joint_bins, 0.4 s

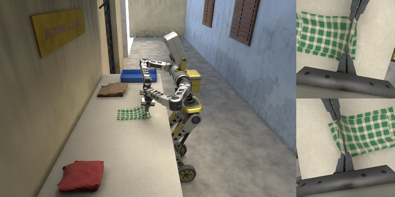R joints 98 19 -104 115 -97 59 9, 354 49 76, 12 32 -94, 99 -1 12, 3. L joints 89 67 -95 130 -91 66 -29, 353 171 77, 11 -32 -94, -99 1 -11, 2. Torso joints 347. Base. Camera 467 1630 923, -8 -89 -45, -100 9 -1

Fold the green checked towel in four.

118 125 121 126 119 123 132 0 116 127 122 126 119 120 127 0 128 128 128 128
